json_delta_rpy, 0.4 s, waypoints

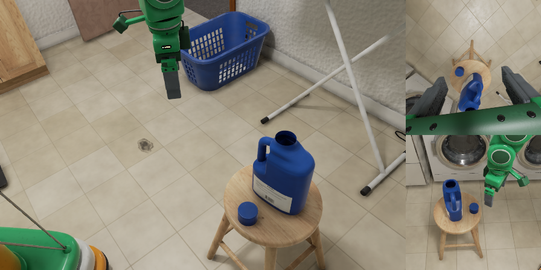R 594 286 875, -1 0 -100, -21 98 0, 94. Camera 770 -301 1309, -15 68 -71, 99 12 -8

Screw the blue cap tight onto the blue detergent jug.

{"arm": {"position": {"x": 88.2, "y": -44.3, "z": -131.5}, "rotation": {"roll": 0.1, "pitch": -0.9, "yaw": 20.4}}}
